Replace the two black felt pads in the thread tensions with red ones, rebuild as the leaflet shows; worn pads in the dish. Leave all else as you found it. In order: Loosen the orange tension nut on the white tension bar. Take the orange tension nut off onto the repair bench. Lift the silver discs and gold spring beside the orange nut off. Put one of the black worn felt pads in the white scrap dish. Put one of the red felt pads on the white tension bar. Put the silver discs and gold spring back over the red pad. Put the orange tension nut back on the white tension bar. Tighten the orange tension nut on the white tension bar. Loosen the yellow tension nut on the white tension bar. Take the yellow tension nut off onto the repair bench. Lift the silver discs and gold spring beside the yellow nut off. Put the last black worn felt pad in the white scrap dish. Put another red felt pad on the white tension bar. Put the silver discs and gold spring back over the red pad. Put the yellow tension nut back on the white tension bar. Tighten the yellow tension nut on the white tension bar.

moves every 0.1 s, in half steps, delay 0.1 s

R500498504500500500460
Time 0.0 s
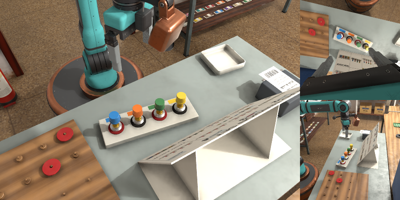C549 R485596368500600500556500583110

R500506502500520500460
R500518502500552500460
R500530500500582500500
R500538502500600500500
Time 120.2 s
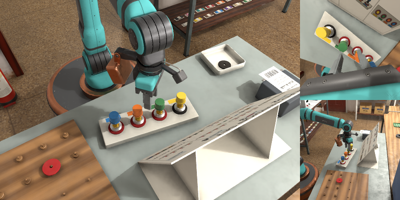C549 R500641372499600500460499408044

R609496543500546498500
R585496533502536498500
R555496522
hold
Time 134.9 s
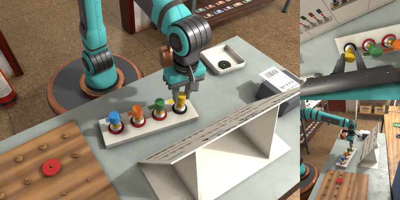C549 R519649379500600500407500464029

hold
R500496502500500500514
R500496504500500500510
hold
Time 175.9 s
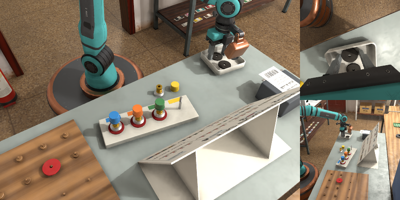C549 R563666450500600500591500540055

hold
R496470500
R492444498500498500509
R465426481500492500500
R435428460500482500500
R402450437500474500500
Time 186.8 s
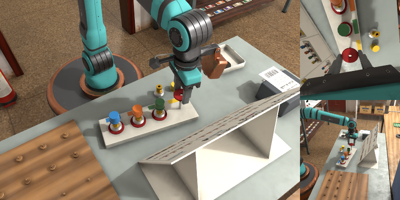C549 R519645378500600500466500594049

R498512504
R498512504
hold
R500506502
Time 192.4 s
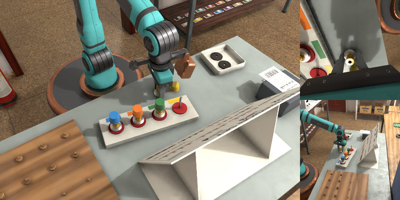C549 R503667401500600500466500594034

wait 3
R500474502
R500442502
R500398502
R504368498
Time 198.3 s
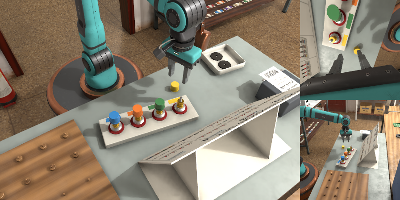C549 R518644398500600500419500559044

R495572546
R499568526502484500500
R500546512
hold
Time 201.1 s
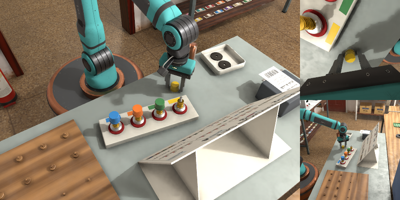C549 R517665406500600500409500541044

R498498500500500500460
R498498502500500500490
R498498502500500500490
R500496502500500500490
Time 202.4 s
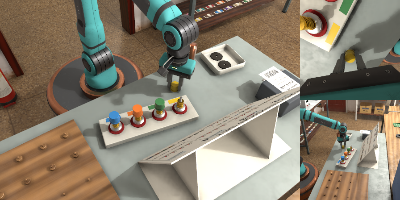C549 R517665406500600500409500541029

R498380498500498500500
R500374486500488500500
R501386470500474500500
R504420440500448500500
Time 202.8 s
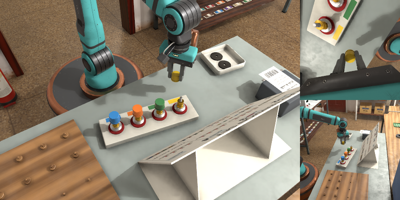C549 R517650405500600500408500540029

R507454412500424500500
R508478390500406500500
R508492382500398500500
R507504396498410500500
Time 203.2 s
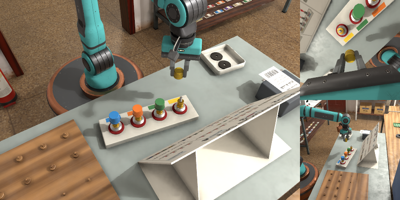C549 R518640394500600500400500509029

R503514418498430500500
R502520450498456500500
R501518474
R500514490
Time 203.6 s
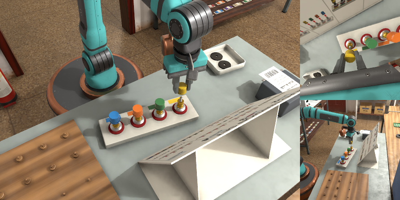C549 R519641380500600501405500468029

hold
R498504500
hold
hold
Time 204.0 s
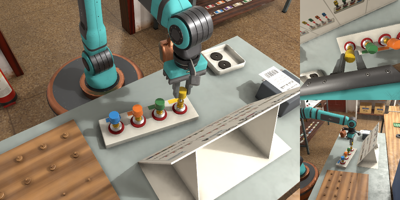C549 R519643378500600500407500464029

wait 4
R500502502
R500504504
R500508504
R500510504
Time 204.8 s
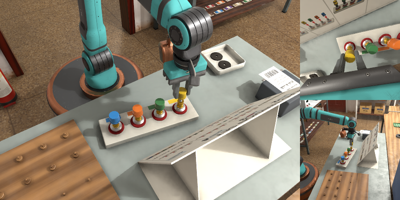C549 R519644378500600500407500464029

R500510502
R500512502
hold
hold
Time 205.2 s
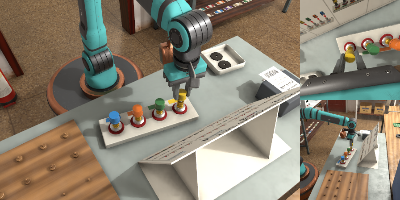C549 R519646378500600500407500464029

hold
hold
R500504502
R500508502
R500512502
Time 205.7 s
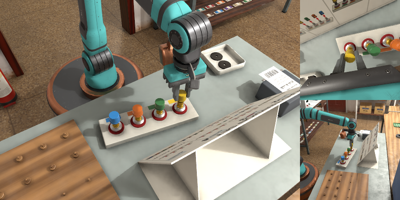C549 R519647378500600500407500464029

R498510502500506500500
R498506502500544500500
R498502502498590500500
R498502502500628500500
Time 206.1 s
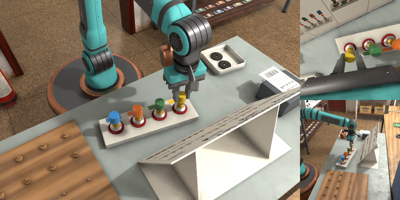C549 R519648378500600500405500468029

R498502502500648500500
R498502504500656500500
R496502504500658500500
R498502504500658500500
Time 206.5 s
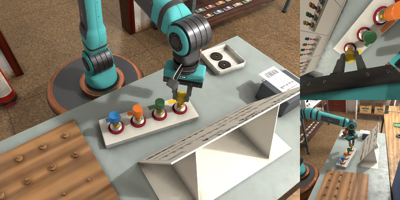C549 R519648378500600500411500545029

R498504504500658500500
R498504504500660500500
R498504504500660500500
R498504504500660500500
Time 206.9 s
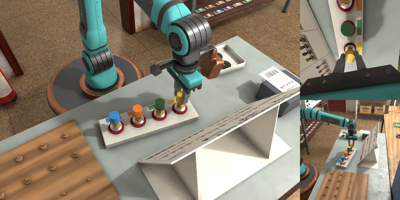C549 R519648379500600500462500593029

R498504504500658500500
R498504504500658500500
R500502504500660500500
R500502504500660500500
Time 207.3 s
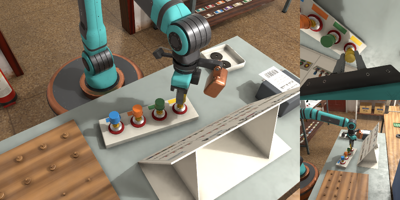C549 R519648379500600500551500586029

R500502504500660500500
R500502502500658500500
R500502502500658500500
R500502502500658500500
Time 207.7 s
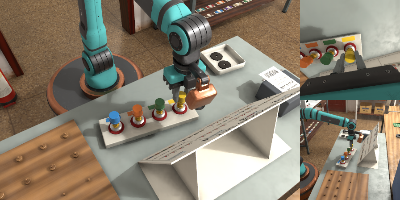C549 R519649379500600500595500531029

R500502502500660500500
R500502502500660500500
R500502502500660500500
R500502502500660500500
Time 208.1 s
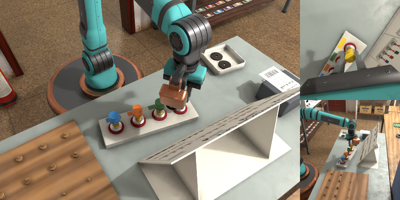C549 R519649379500600500582500442029

R498502502500658500500
R498504502500658500500
R498504502500658500500
R498504502500660500500
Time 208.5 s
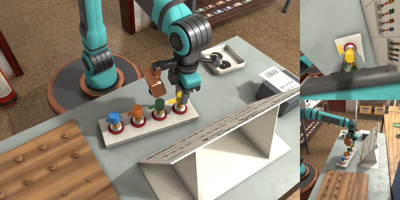C549 R520649379500600500524500403029

R498504502500652500500
R498504502500614500500
R498504502500568500500
hold
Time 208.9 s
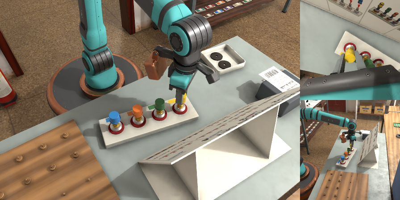C549 R519649378500600500444500417029

R498504502500512500500
hold
hold
hold
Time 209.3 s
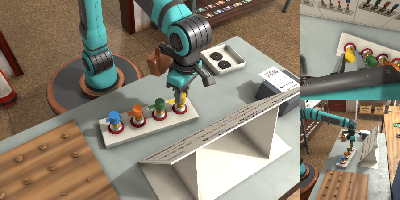C549 R519649378500600500438500422029

R500498502
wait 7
R500498502500500500515
R500498502500500500510
hold
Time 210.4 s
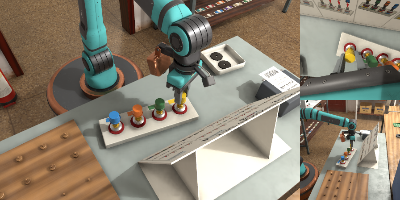C549 R520649378500600500437500422039

hold
hold
R498498504500472500500
R498502504500428500500
R498502504500384500500
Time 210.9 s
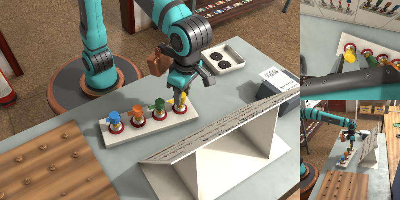C549 R520649378500600500442500419039

R498502502498358498500
R498498502498348498500
R498496502498344500500
R500496502498342500500
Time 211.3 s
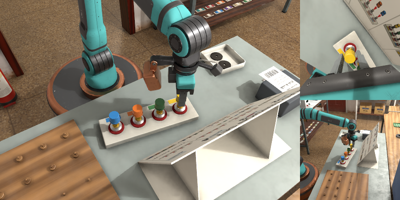C549 R519649379500600500508500400039

R500496502500342500500
R500496504500342500500
R498496504500342500500
R498496504498342500500
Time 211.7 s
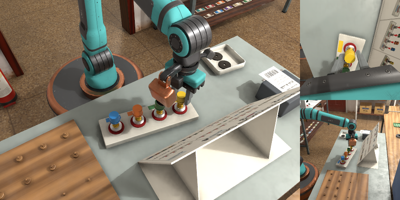C549 R519649379500600500579500438039

R498498502498342500500
R500498502500342500500
R500498502500344500500
R500498502500344500500
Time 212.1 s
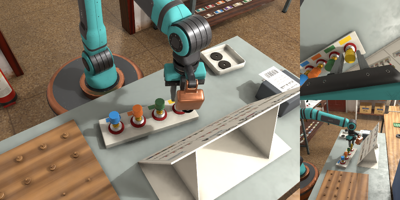C549 R519649379500600500599500516039

R498496502500344498500
R498496502500342498500
R498496502500342500500
R500498502500342500500
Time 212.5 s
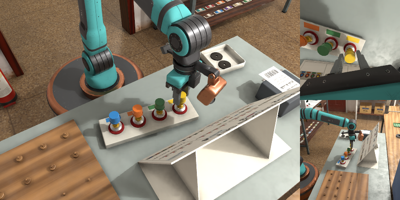C549 R519649379500600500547500588039

R500498502500342500500
R500498502500342500500
R498496500500342500500
R498496502500342500500
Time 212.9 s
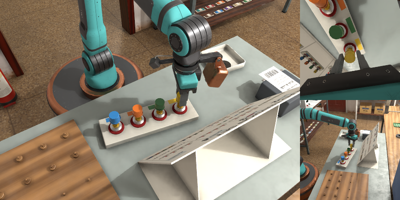C549 R519649379500600500467500594039

R500498502500342500500
R500498502500342500500
R502498502500344500500
R500496502500344500500
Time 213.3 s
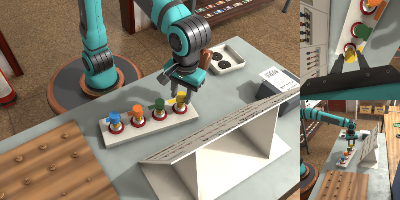C549 R519649379500600500408500540039

R500496502500344500500
R498496502500370500500
R498496502500414500500
hold
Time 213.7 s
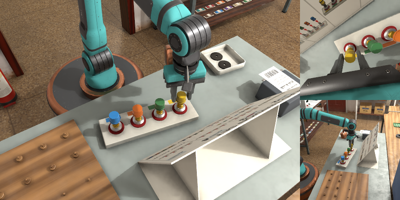C549 R519649379501600500405501470039

hold
hold
hold
R500498504500500500461
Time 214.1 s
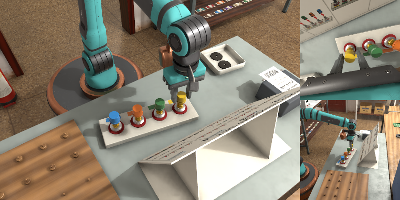C549 R519649378501600500407501464039

hold
hold
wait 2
R500498502500530500500
R500498502500574500500
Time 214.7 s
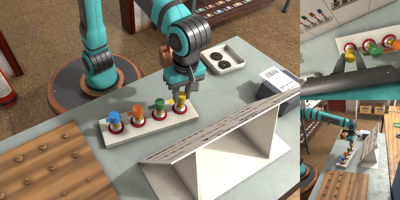C549 R519649379500600500407500464029

R500498502500616500500
R500498502500642500500
R500498504500652500500
R500498504500656500500
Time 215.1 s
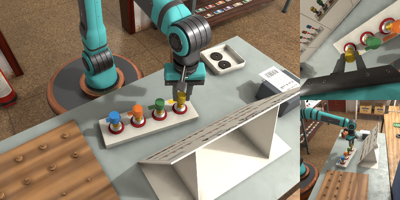C549 R519649379500600500402500519029

R500498504500656500500
R500498504500656500500
R500498504500658500500
R500498504500658500500
